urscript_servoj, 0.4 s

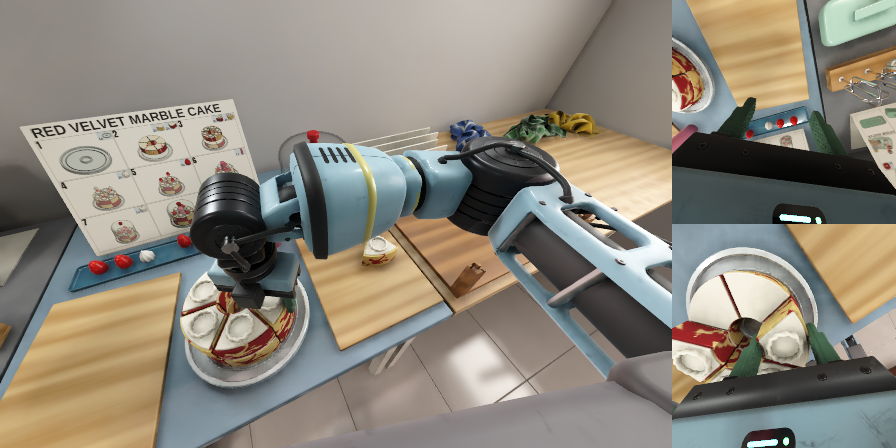R joints 121 2 -89 100 -90 90 -68, 395 74 85, 0 1 -100, -25 -97 -1, 59. L joints 124 79 -68 107 99 -114 -166, 419 459 227, 0 0 -100, 27 96 0, 75. Torso joints 358. Base. Camera 210 -12 459, 68 -10 -72, -15 -99 0
servoj([2.1061, 0.0424, -1.5601, 1.7446, -1.5637, 1.5728, -1.1874]) # right
rq_move(117) # right
servoj([2.1665, 1.3773, -1.1883, 1.8688, 1.7229, -1.9887, -2.8936]) # left
rq_move(80) # left
set_torso([0.358])
set_base([0.000, 0.000, 0.0000])

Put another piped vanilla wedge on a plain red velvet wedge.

rq_move(80) # right
set_base([0.000, 0.000, 0.0003])
